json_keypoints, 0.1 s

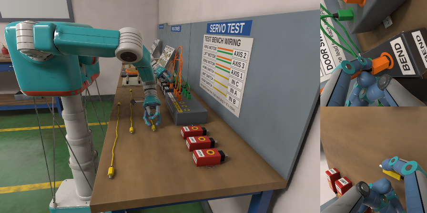R 437 -208 862, 7 -69 -72, 65 58 -49, 0, tips 0 26 78, 25 0 124, 0 25 124, 16 0 92. L 559 235 926, 67 -38 -63, -74 -39 -55, 0, tips 0 -25 79, 12 0 124, 0 -13 124, 15 0 93. Base. Camera 426 -950 1256, 5 92 -39, 100 -5 0
{"right": {"points": [428.4, -125.3, 948.6, 430.6, -213.9, 867.1, 443.6, -202.3, 857.3], "thumb": [0.0, 26.2, 78.0], "index": [24.9, 0.0, 123.6], "middle": [0.0, 25.0, 123.7], "ring": [15.6, 0.0, 91.6]}, "left": {"points": [478.5, 280.9, 1002.2, 552.0, 231.2, 920.8, 566.8, 239.0, 931.8], "thumb": [0.0, -25.3, 78.8], "index": [12.2, 0.0, 123.8], "middle": [0.0, -13.1, 123.6], "ring": [14.5, 0.0, 93.0]}, "base": [0.0, 0.0, 0.000]}

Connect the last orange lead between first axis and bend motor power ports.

{"right": {"points": [429.3, -125.0, 948.5, 431.4, -213.6, 867.0, 444.5, -202.0, 857.2], "thumb": [0.0, 23.0, 84.2], "index": [24.8, 0.0, 123.6], "middle": [0.0, 25.1, 123.7], "ring": [20.3, 0.0, 81.4]}, "left": {"points": [479.0, 281.4, 995.5, 551.7, 232.2, 913.0, 566.6, 240.0, 923.9], "thumb": [0.0, -23.4, 84.6], "index": [1.9, 0.0, 119.1], "middle": [0.0, -2.8, 119.3], "ring": [17.7, 0.0, 84.1]}}
